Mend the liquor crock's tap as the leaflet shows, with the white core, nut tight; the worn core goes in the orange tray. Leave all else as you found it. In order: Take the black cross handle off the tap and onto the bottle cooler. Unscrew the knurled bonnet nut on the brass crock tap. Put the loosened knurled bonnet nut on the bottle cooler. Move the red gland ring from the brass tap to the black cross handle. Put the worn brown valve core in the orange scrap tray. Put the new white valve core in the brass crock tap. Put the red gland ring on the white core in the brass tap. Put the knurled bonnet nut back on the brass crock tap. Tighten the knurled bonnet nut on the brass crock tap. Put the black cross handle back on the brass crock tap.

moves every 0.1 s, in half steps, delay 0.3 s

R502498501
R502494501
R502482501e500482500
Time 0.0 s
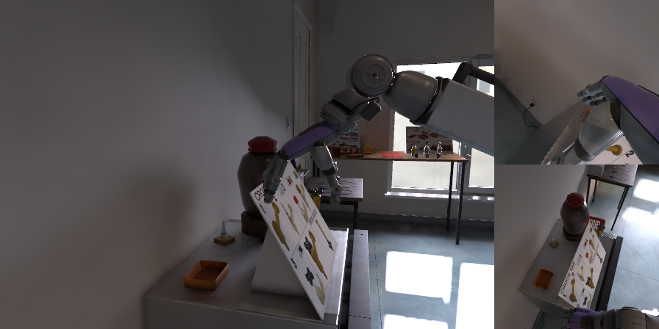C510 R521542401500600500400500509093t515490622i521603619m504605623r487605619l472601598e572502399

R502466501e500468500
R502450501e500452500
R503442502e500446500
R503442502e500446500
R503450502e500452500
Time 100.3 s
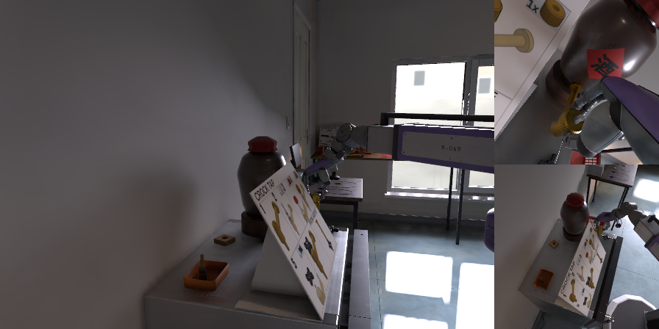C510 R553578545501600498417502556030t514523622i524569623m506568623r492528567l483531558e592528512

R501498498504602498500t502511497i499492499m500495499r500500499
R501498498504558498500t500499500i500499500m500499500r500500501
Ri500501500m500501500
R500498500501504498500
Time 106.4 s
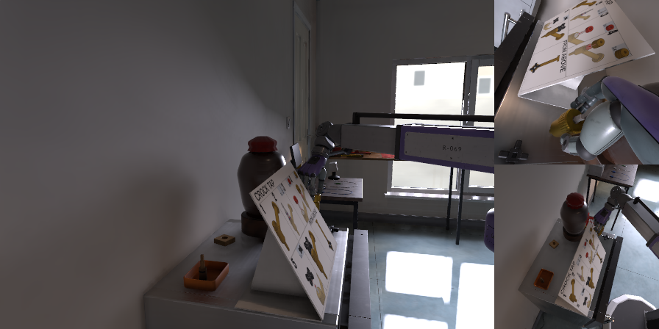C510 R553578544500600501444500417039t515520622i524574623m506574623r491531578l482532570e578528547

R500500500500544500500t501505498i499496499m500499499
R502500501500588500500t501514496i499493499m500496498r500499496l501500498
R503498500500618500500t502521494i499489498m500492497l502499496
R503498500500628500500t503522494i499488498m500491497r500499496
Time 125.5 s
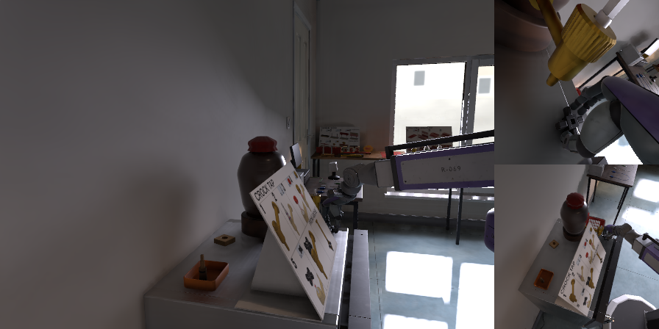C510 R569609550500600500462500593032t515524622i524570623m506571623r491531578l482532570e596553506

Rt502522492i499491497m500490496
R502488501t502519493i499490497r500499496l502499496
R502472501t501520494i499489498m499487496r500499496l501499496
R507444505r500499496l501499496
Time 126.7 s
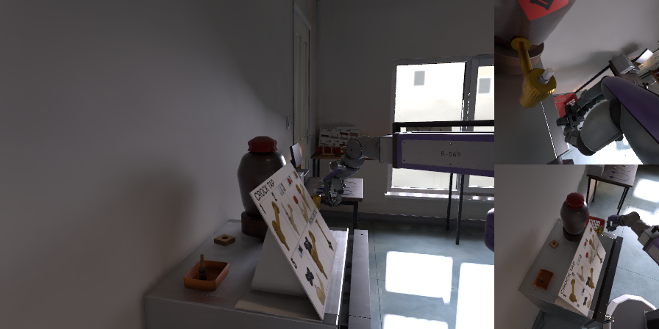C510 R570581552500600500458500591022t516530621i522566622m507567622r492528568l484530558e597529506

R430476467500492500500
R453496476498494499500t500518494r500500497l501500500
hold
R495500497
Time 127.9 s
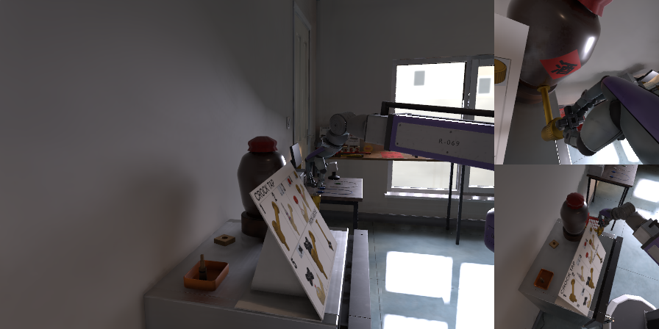C510 R554568545500600500449499586024t515528622i521566622m507568623r492528564l484531556e587520503

R502502501498502499500
R502506501
R500512500
R500514500500502500500t499519493i502492498m498488495l500500501
R500510500
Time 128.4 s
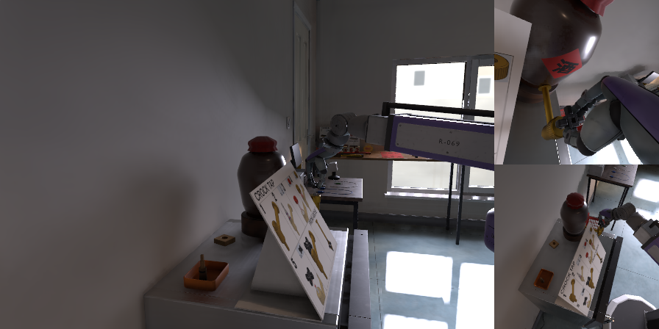C510 R554568545500600500449500586024t515528622i521566622m507568623r492528564l484531556e587520503

hold
hold
hold
R501510498
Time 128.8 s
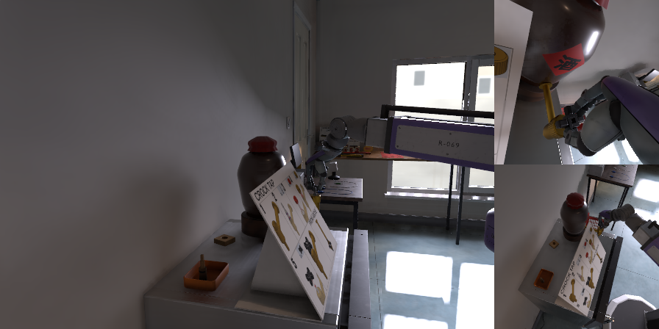C510 R554570545500600500450500586025t514528622i522566622m508568622r492528564l483531556e587522503

R501518498t501515495i500495499m498491497
R500518500500498500500t500505499i500498500m499497499r500500499
Rt500499500i501500500m500501500r500500501l501500500
R500500500500498500500i501500500r499500500l500500499
Rt500499500i501501500m500501500r500500499l499500500
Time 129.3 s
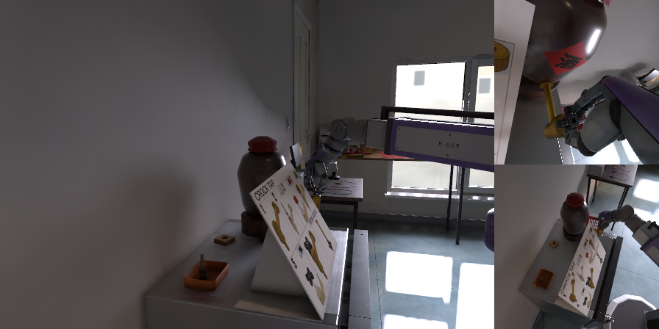C510 R554573545500600500450500586025t514528622i522566622m508569623r492528564l483531556e587524503

Ri500502500r500500499l500500501
Rt500498500i500503500m500502500l500500501
Rt500492500i500509500m499507500r500500503l500500502
Rt500491500i501511500m499508500r500501506l500501506
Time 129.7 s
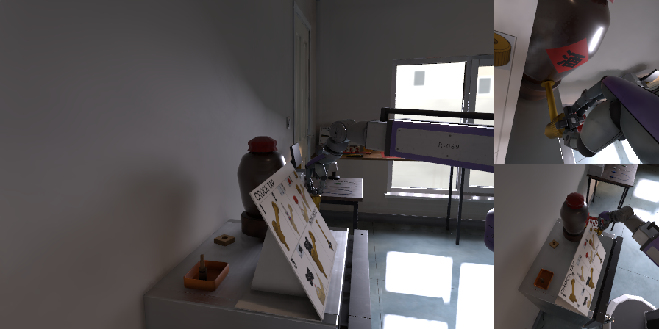C510 R554573545500600500449500586029t515525622i522568623m508571623r492528564l482531556e587524503

Rt500494500i501507500m499504500l500501510
Rt500499500i501501500m499500500r499502508l500501507
R501490498r499501503
R501474498r499501503l500501502
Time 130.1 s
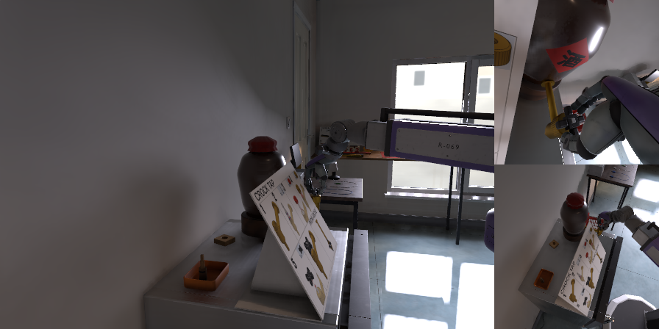C510 R554573545500600500449500586045t515518622i523578623m507578623r492529569l482531560e587524503

R503452495t501497500i500502500m500503500r500501503l500501502
R507432490r500501503l500501502
R516414482t500497500i500503500m500503500r500501503l500501502
R522402472t500495500i500505500m500505500l500500504
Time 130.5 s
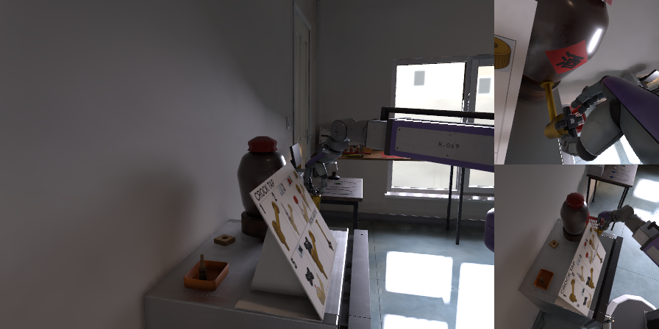C510 R554570545500600500449500586045t515518622i523577623m506577623r491530574l482532566e587521503

R530398465t500497500i500503500m500503500
R533398460t500494500i500505500m500505500l500500501
R533412460t500498500i500502500m500502500l500500501
R527436465t500495500i500505500m500505500
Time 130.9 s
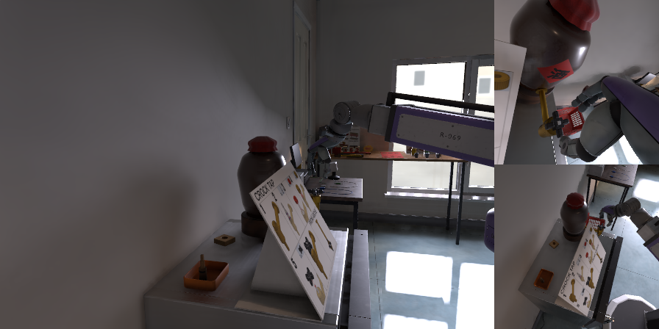C510 R557554541500600500449500586055t515513622i523582623m506582623r491531578l482532570e590507499

R519464477t500495500i500505500m500505500
R511484488
hold
Rl501500500
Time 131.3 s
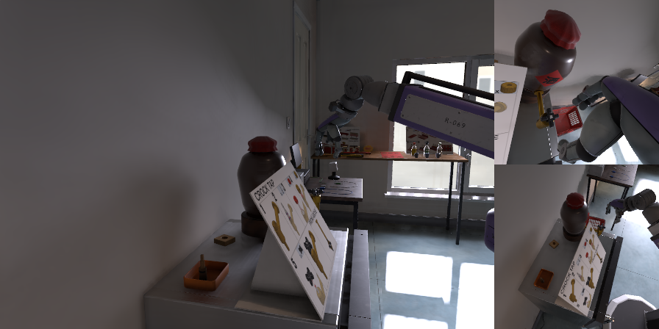C510 R562539534500600500449500586064t515508622i524587623m506587623r491531578l481532571e595497493

hold
hold
hold
hold
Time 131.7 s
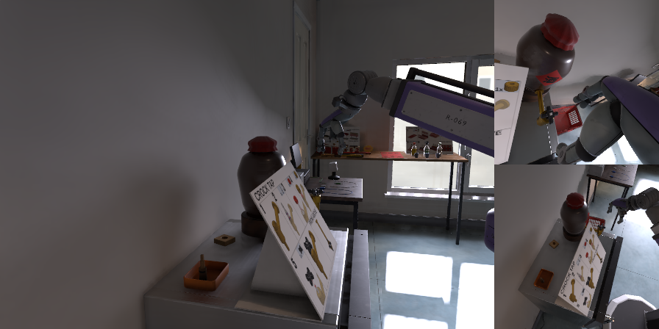C510 R563538533500600500449500586070t515505622i524590623m507590623r491531578l482532571e595496492

hold
hold
hold
hold
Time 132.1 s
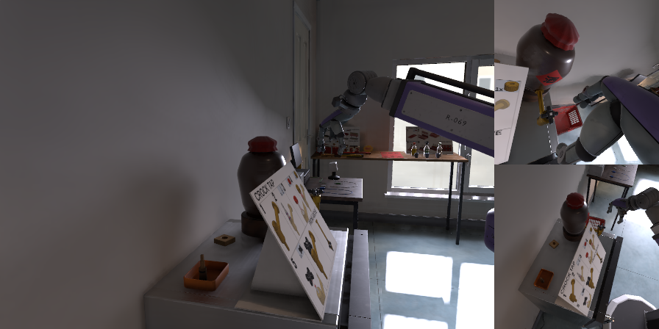C510 R563538533500600500449500586070t515505622i524590623m507590623r491531578l482532570e595496492

hold
hold
hold
hold
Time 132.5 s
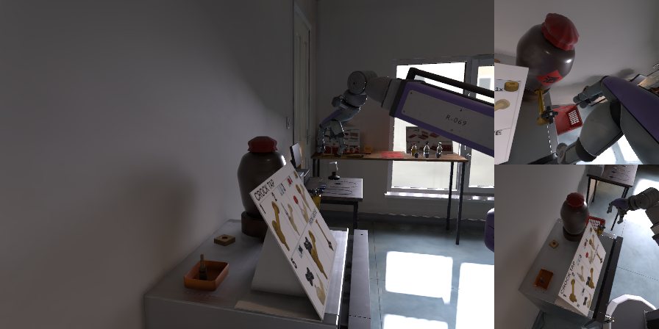C510 R563538533500600500449500586070t515505622i524590623m507590623r491531578l482532570e595496492

done
